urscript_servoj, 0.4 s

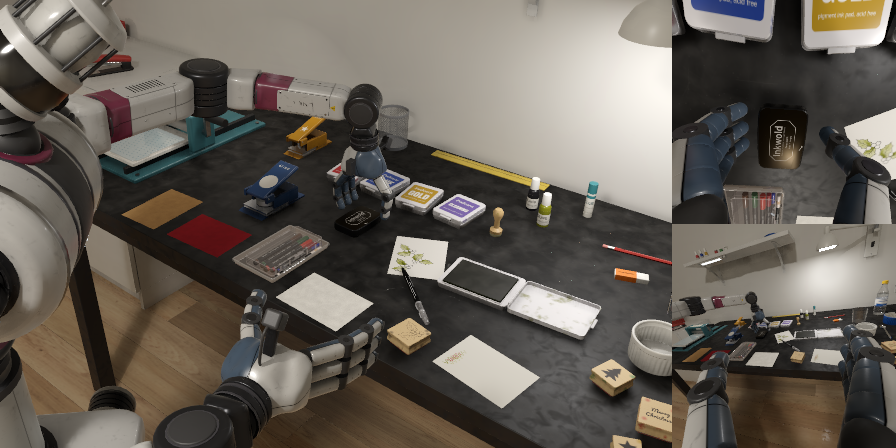R joints 140 94 62 128 -10 -26 11, 561 -231 273, 50 86 -7, 86 -51 -10, 126, tips 0 -75 145, 23 74 147, 0 74 147, -23 74 147. L joints 112 50 86 66 88 83 -30, 722 436 39, 5 4 -100, 69 -72 0, 83, tips 0 51 145, 23 -49 147, 0 -49 147, -23 -49 147. Torso joints 84. Camera 522 -868 795, 9 85 -52, 99 -10 0
servoj([2.4372, 1.6353, 1.0752, 2.2274, -0.1665, -0.4466, 0.1941]) # right
rq_move(0) # right
set_thumb([0.000, -0.075, 0.145]) # right
set_index([0.023, 0.074, 0.147]) # right
set_middle([0.000, 0.074, 0.147]) # right
set_ring([-0.023, 0.074, 0.147]) # right
servoj([1.9614, 0.8702, 1.5059, 1.1497, 1.5332, 1.4468, -0.5227]) # left
rq_move(87) # left
set_thumb([0.000, 0.051, 0.145]) # left
set_index([0.023, -0.049, 0.147]) # left
set_middle([0.000, -0.049, 0.147]) # left
set_ring([-0.023, -0.049, 0.147]) # left
set_torso([0.084])

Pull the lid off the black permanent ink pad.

servoj([2.4374, 1.6358, 1.0751, 2.2275, -0.1655, -0.4473, 0.1930]) # right
servoj([1.9325, 0.8528, 1.5021, 1.1101, 1.5514, 1.4297, -0.5458]) # left
rq_move(122) # left
set_thumb([0.000, 0.038, 0.145]) # left
set_index([0.023, -0.037, 0.147]) # left
set_middle([0.000, -0.037, 0.147]) # left
set_ring([-0.023, -0.037, 0.147]) # left
